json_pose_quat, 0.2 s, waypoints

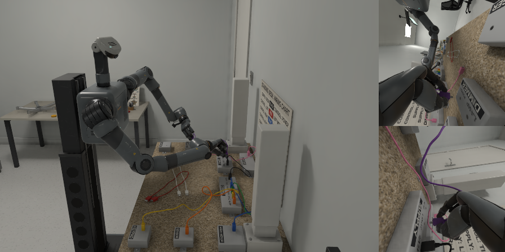R 659 163 83, 77 6 -64, 23 91 36, 2, tips 14 33 123, 24 57 124, 6 45 63, -14 43 57. L 463 382 87, 59 -35 -73, 18 94 -30, 2, tips 14 -33 124, 24 -58 125, 6 -45 64, -14 -43 56. Base. Camera 497 -1399 808, -3 94 -34, 100 3 0
{"right": {"position": [0.659, 0.163, 0.083], "rotation": [0.409, 0.182, 0.886, 0.118], "gripper": 0.002, "thumb": [0.014, 0.033, 0.123], "index": [0.024, 0.057, 0.124], "middle": [0.006, 0.045, 0.063], "ring": [-0.014, 0.043, 0.057]}, "left": {"position": [0.463, 0.382, 0.087], "rotation": [0.324, 0.033, 0.929, -0.175], "gripper": 0.002, "thumb": [0.014, -0.033, 0.124], "index": [0.024, -0.058, 0.125], "middle": [0.006, -0.045, 0.064], "ring": [-0.014, -0.043, 0.056]}, "base": [0.000, 0.000, 0.000]}

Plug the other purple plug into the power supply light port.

{"right": {"gripper": 0.000, "thumb": [0.019, 0.050, 0.117], "index": [0.023, 0.040, 0.117], "ring": [-0.013, 0.043, 0.056]}, "left": {"position": [0.463, 0.383, 0.083], "rotation": [0.324, 0.033, 0.929, -0.173], "gripper": 0.000, "thumb": [0.017, -0.043, 0.121], "index": [0.023, -0.047, 0.121], "ring": [-0.013, -0.043, 0.056]}}
